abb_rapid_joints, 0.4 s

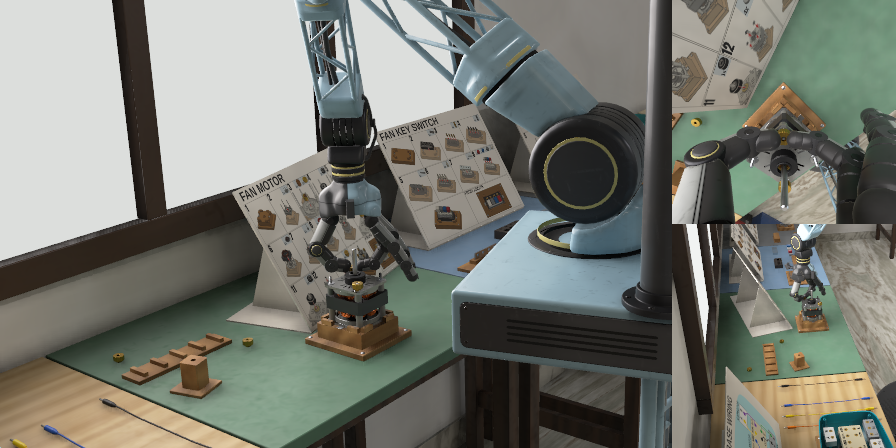R joints 1 45 -39 117 50 36 81, 549 -307 918, 0 0 -100, -91 -43 0, 6, tips 0 -16 155, 30 105 171, 0 13 157, -30 106 171. Torso joints 581. Base. Camera -184 1257 1524, 42 -86 -29, -90 -42 -6
MoveAbsJ [0.7,45.1,-39.5,116.7,49.6,36.4,80.6], vmax, fine, tool0;
g_MoveTo 6.1;
Set_thumb [0.0,-16.1,154.7];
Set_index [30.3,105.5,170.6];
Set_middle [0.0,13.4,157.1];
Set_ring [-30.3,105.8,171.2];
Set_torso [580.5];
Set_base [0.0,0.0,0.0];

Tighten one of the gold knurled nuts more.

MoveAbsJ [0.7,45.2,-39.5,116.6,49.5,36.4,80.7], vmax, fine, tool0;
g_MoveTo 12.3;
Set_thumb [0.0,-19.5,156.2];
Set_index [30.3,115.2,164.1];
Set_middle [0.0,17.1,158.6];
Set_ring [-30.3,115.6,164.8];
